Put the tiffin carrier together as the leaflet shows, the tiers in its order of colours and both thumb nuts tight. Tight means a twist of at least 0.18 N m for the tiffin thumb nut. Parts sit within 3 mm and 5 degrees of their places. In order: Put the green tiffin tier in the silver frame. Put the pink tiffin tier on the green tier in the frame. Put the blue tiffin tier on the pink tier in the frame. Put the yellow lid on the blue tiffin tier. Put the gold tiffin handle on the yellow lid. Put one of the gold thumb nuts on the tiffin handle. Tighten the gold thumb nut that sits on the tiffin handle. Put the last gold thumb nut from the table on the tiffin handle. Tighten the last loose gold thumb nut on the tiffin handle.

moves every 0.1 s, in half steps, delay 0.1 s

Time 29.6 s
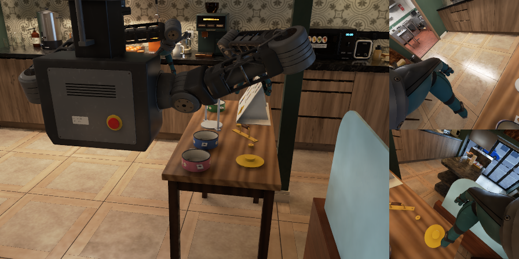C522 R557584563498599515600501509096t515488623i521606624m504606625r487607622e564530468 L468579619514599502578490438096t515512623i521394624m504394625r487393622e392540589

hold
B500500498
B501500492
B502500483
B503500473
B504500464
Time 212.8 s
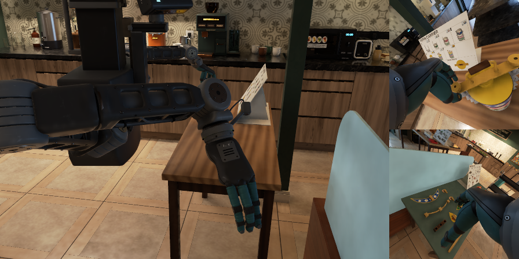C522 R524594388514599505527501404096t515488623i521606624m504606625r487607622e431540364 L519612686499600500423500437034t515478625i524429625m506429625r490460564e417560637

L502500500500410500500e532502511
L504500501500400500500
L504498501500400498500
L502500502500432500500
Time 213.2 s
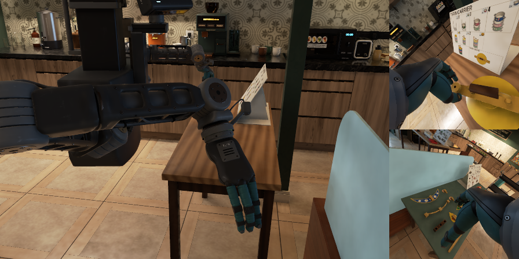C522 R524594388514599505527501404096t515488623i521606624m504606625r487607622e431540364 L520612687500600500470500405034t515478625i524429625m506429625r490460566e425561639

hold
hold
L500500498500500500500
L500500498
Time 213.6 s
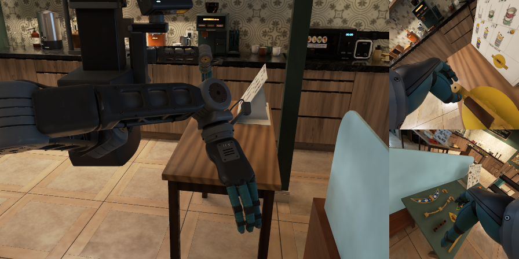C522 R524594388514599505527501404096t515488623i521606624m504606625r487607622e431540364 L520612687500600500490500400034t515478625i524429625m506429625r490460566e428562640

hold
hold
hold
L498506500500502500500t500491500i500507500m501507500
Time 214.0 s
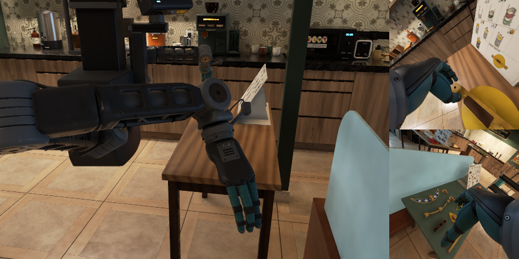C522 R524594388514599505527501404096t515488623i521606624m504606625r487607622e431540364 L520612687500600500490500400033t515478625i524429625m506429625r490460566e428562640

L497510497500504500500t500496499i500501500m500501500
L497510497500506500500t500492498i499503499m500504499r500500499
L500506500500506500500t500499500i500505500m500506500r500500501
L500502500500506500500t500502500i500504500m500505500
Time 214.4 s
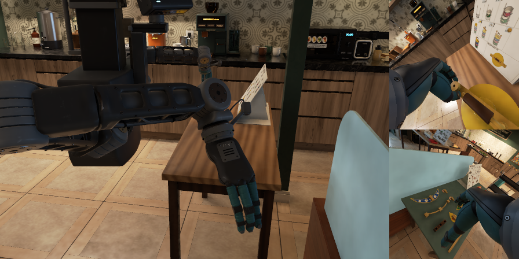C522 R524594388514599505527501404096t515488623i521606624m504606625r487607622e431540364 L519613686500600500486500401023t515472624i524434625m506435626r490460566e427562640

L500500500500514500500t500501500i500499500m500499500r500500501
L498502498500550500500t500495499i499499500m500499499r500500499
L498502498500588500500t500491498i499502499m500502498r500500497
L496500499500600500500t500489498i499504499m500505498
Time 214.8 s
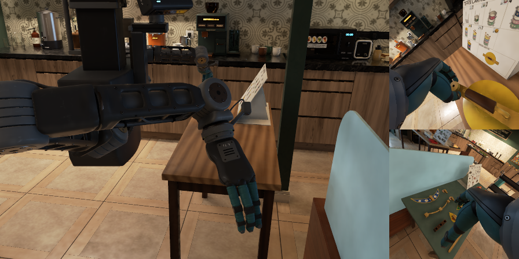C522 R524594388514599505527501404096t515488623i521606624m504606625r487607622e431540364 L519614686499600500448500415022t516470624i523432626m506434625r490460565e421559638

L498498500500594500500t500492498i500506498r500500497
L500500500500586498500t500492498i500508498m500506498r500500497
L500500500498584498500r500500497
L500500502498582498500r500500497
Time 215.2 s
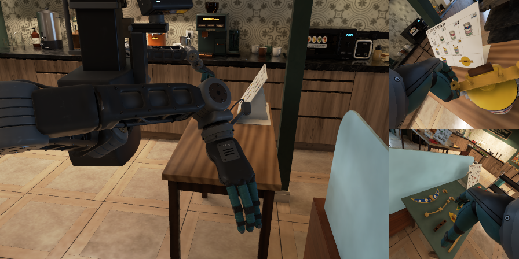C522 R524594388514599505527501404096t515488623i521606624m504606625r487607622e431540364 L519614686500600500412500453020t515469624i524433625m506434625r490460561e416561637

L500500500500586500500r500500497
L500500500500592500500
L502498500500598500500i498506499r500499497
L502500498500604500500
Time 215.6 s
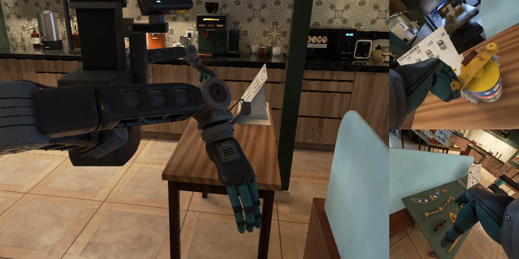C522 R524594388514599505527501404096t515488623i521606624m504606625r487607622e431540364 L519614687500600500401500513020t516469624i524434625m506435625r490459558e424569640

L503500497500602500500
L501500496500566500500m500505499r500499499
L501500496500526500500
Lt501489497i500503499m500503499r499499499
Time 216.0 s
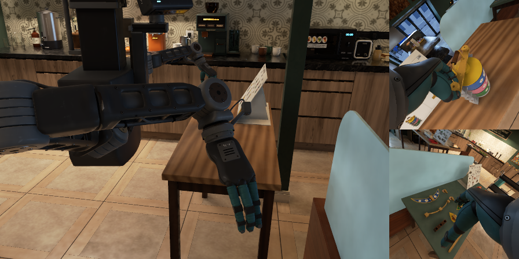C522 R524594388514599505527501404096t515488623i521606624m504606625r487607622e431540364 L519614687501600499418501558020t515471624i523435625m506436625r490458556e438572642

hold
hold
L498496498502496500500t501495499i500501500m500501500
L499490496502490500500t500501500i499500500m500499500r501500500
L498490498502462500500t500503500i500498500m500498500
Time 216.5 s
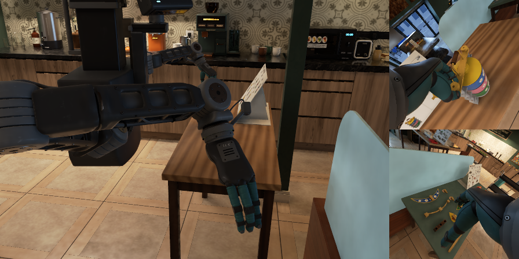C522 R524594388514599505527501404096t515488623i521606624m504606625r487607622e431540364 L519613687501600500417501556022t515472624i523435625m506435625r489457556e437572642

L500494500500422502500t500504500i500495500m500496500
L498498502500398500500i500495500m500496500
L498500500500398500500t500502500m500496500r500501501
L500500500500404498500t500502500r500501505
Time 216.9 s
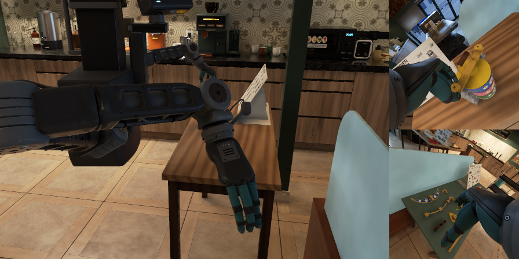C522 R524594388514599505527501404096t515488623i521606624m504606625r487607622e431540364 L519612686500600500400500507030t514476624i523431625m506431625r490457556e421567639

L500500498500412498500i500499500r500502507
L500500498502416498500r500501507
L500500498502416500500i501499500r500501505
L502500500500416500500t501500500r500500503e511470496
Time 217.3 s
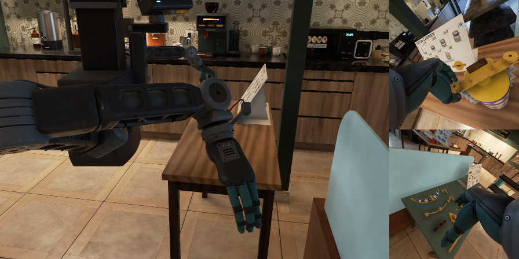C522 R524594388514599505527501404096t515488623i521606624m504606625r487607622e431540364 L519612686500600500414500448032t514477624i523429625m506429625r490459563e417557636

L504498501500414498500r500500502e520492504
L504500501500406498500
L504500501500396500500
L502500502500414500500
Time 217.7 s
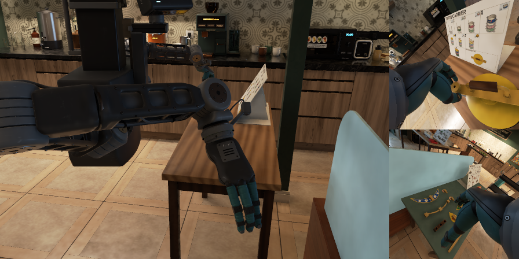C522 R524594388514599505527501404096t515488623i521606624m504606625r487607622e431540364 L519612686500600500461500408033t515477624i524429625m506429625r490459566e424557638

L502498502500454500500
hold
hold
hold
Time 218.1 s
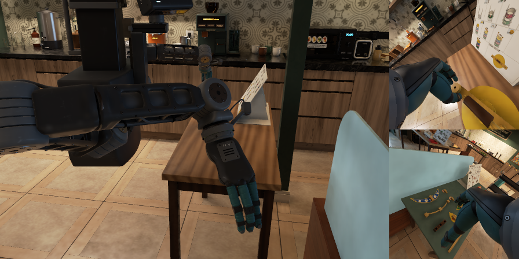C522 R524594388514599505527501404096t515488623i521606624m504606625r487607622e431540364 L520612687500600500490500401033t515477624i524429625m506429625r490459566e428559639

hold
L500502500t500499500m501501500
L498506500500502500500t500489500i500511500m501511500
L497508497500504500500
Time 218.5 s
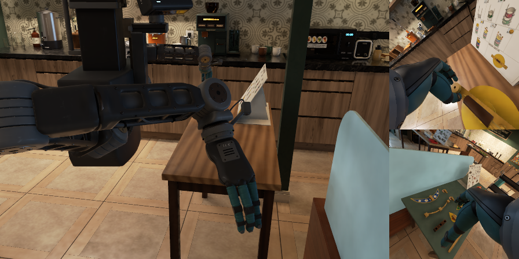C522 R524594388514599505527501404096t515488623i521606624m504606625r487607622e431540364 L520613686500600500489500401024t515473625i524434625m507434626r490459566e428558639

L497506497500504500500t500498500i500501500m500501500
L498504498500506500500t500496498i499499499m499500498r500500499
L498504498500508500500t501491497i498501498m499503497r500500497e492508500
L498500498500516500500t501490497i499504499e488500497
